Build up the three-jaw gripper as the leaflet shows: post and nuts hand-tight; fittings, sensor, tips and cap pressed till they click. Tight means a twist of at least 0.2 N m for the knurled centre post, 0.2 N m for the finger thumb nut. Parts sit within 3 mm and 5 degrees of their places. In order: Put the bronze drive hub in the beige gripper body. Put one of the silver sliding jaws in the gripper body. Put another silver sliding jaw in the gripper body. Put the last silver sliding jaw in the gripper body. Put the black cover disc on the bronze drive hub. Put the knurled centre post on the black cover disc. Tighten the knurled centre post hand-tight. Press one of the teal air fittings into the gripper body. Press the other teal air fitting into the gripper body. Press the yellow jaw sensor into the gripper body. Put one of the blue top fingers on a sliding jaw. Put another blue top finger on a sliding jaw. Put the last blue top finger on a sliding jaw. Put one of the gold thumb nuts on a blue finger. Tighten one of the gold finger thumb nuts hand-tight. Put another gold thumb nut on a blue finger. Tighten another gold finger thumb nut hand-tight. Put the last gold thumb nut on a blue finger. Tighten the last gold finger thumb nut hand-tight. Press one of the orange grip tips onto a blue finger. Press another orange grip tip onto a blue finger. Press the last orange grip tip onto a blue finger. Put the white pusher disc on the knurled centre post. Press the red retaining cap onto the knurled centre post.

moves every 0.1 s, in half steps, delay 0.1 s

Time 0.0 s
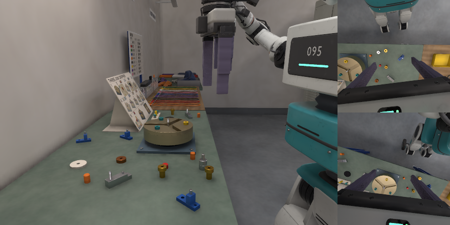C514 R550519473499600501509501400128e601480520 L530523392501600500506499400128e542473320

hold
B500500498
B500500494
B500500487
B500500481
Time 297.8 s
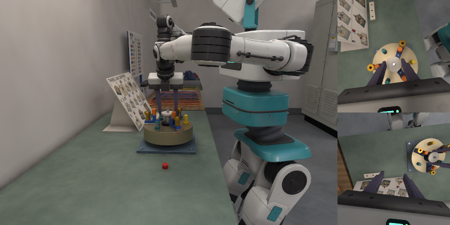C514 R494534538500600502467502405070e531485601 L499560486505590543599500489055e523498385

L500500500
hold
hold
hold
hold
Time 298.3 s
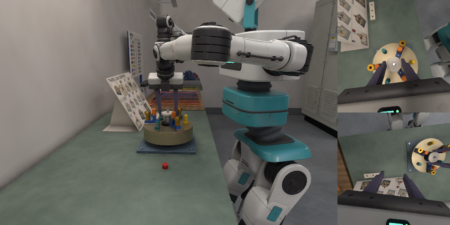C514 R494534538500600502467502405070e531485601 L499560486505590543599500489055e523497385

hold
L498500501500500500515
L500500503500500500513
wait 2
L500500500
hold
L499494498
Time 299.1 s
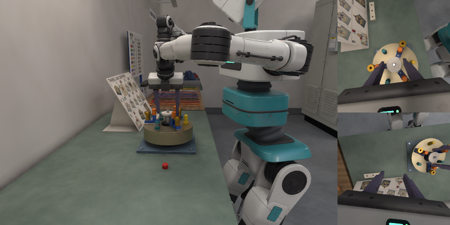C514 R494534538500600502467502405070e531485601 L499560486505590543599500489068e523497386

L500480500
L500466497
L501458492496498501500
L497460469490496501500
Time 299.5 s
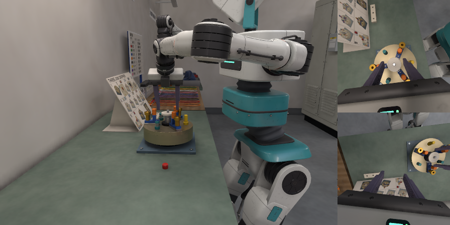C514 R494534538500600502467502405070e531485601 L499555486505590543599500489068e523496385

L496468436484494500500
L493490404479492500500
L494518382476492499500
L495542376474492501500
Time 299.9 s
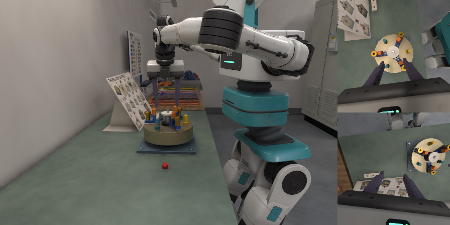C514 R494534538500600502467502405070e531485601 L498550470502595531600500495068e527490381

L496562380477492501500e537508451
L497576390479492500500
R500500500 L496588399479492500500
L496592412480492498500
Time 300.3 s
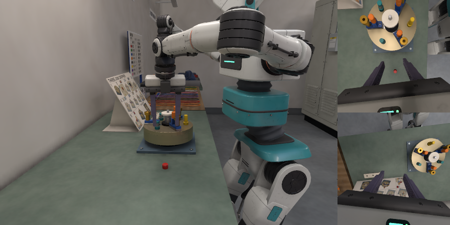C514 R494534538500600502467501405070e531485601 L496565445500599515600500501068e535492370

L498588426483494499500
L498574444487496500500
L499554462490496501500
L499538477492496499500
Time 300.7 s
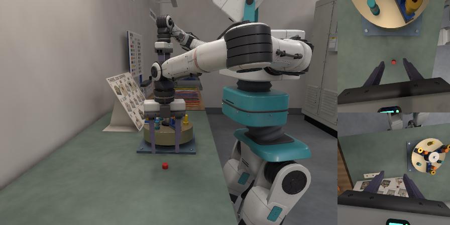C514 R494534538500600502467502405070e531485601 L496583430501600504600499505068e538499366

L498524491
L499516498497500500500
L500508500
L501504502
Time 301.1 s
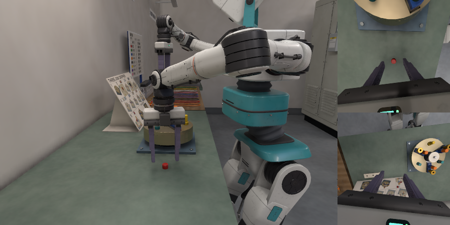C514 R494534538500600502467502405070e531485601 L496588428501600501600499507068e537502366

L501502502
hold
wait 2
L498504501
L498508501e498496501
